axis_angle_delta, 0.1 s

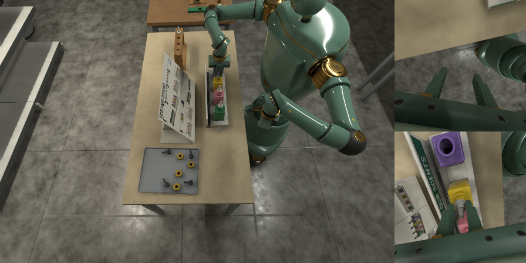R 419 -107 163, 0 0 -100, -94 35 0, 22. L 379 301 211, 1 0 -100, -72 -70 -1, 50. Base. Camera 783 633 1071, -13 -43 -89, -94 34 -3

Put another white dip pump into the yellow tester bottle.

right position: 0.0 0.0 0.0; gripper: 3.2
left position: 0.0 0.0 0.0
base: 0.0 0.0 0.0
